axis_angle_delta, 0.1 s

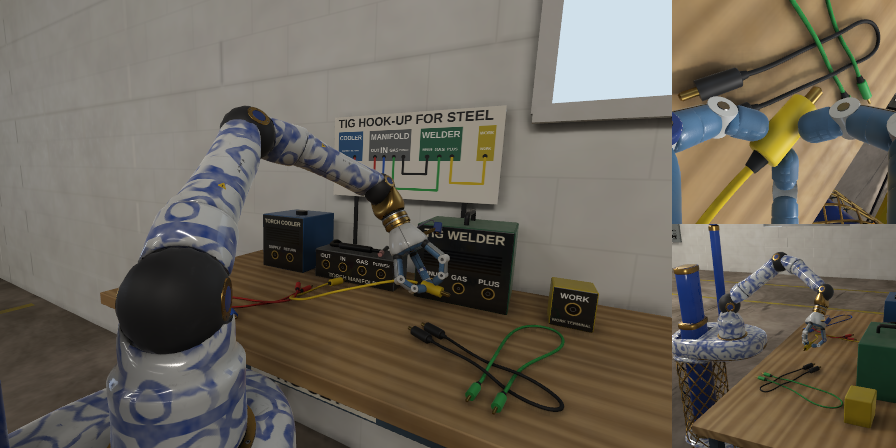R 518 -219 977, -20 -54 -82, -95 -9 29, 22, tips 0 -20 132, 16 9 131, -15 10 132. Base. Camera -194 -288 1216, 91 38 -15, 38 -92 2

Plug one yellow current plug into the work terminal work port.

position: 0.0 0.1 0.0; gripper: 0.7; thumb: 0.0 0.4 -0.2; index: 0.0 0.0 0.0; middle: 0.5 -0.5 -0.4
base: -0.4 -2.9 -0.1
